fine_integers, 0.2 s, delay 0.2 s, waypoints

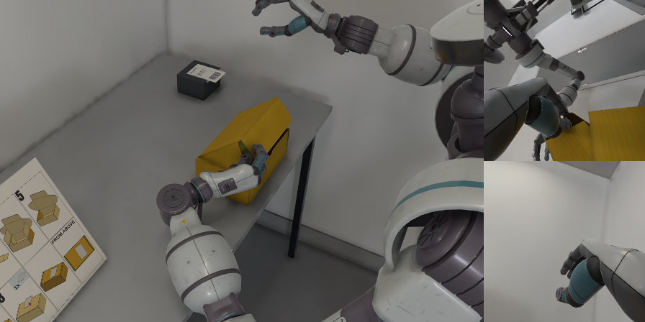R 662 -423 1212, 86 25 -44, 47 -8 88, 32, tips 21 32 153, 29 84 154, 6 84 155. L 557 -184 967, 11 -99 -2, 91 11 -40, 0, tips 23 -49 153, 29 -68 155, 6 -63 153. Base. Camera 156 753 1810, 32 -69 -65, -89 -45 4
66239,-42264,121227,15579,16733,12148,3153,2131,3196,15331,2945,8361,15424,620,8417,15456,55705,-18355,96739,8937,15519,-14136,0,2330,-4878,15270,2937,-6830,15502,596,-6306,15342,0,0,0

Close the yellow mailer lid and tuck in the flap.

66678,-40920,117227,18412,17842,10825,3174,2113,3225,15331,2941,8336,15416,622,8502,15459,55630,-18367,96702,8989,15504,-14076,0,1532,-8378,13470,2837,-3693,13865,602,-6255,15324,65,5,-3
